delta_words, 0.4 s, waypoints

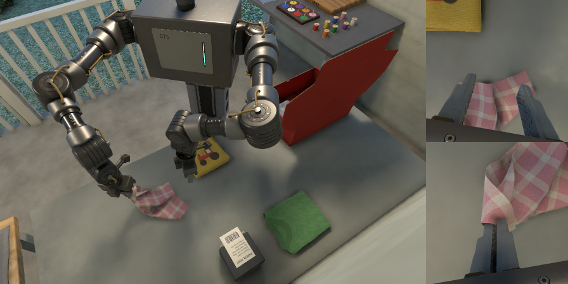R -364 867 382, 6 100 3, 99 -6 -13, 3. L -136 855 454, -7 100 -4, 32 -1 -95, 50. Base. Camera 1777, -4 82 58, 100 5 0

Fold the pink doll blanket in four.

R left 16 down 7 near 6 tipaway 1 cw 17 open 3 L left 23 down 14 ccw 3 tipright 1 B501500500
